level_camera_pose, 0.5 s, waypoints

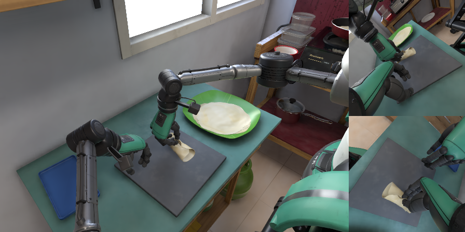R 4 548 526, 38 86 33, -65 50 -57, 0, tips 14 41 124, 22 53 125, 4 53 124, -13 48 122, -27 50 110. L -108 537 406, 0 100 -1, -65 0 -76, 25, tips 15 -26 124, 23 -67 125, 7 -67 125, -10 -40 66, -21 -39 59. Base. Camera 611, 0 65 76, 100 0 0
R501637382538586533435550443000t500500500i500500500m500500500r500500500l500500500 L473634351500600499435500424025t500500500i500500500m500500500r500500500l500500500 B500500500

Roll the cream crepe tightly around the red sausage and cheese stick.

R500639380543581539439558446000t501505499i499496498r500501500l499501500
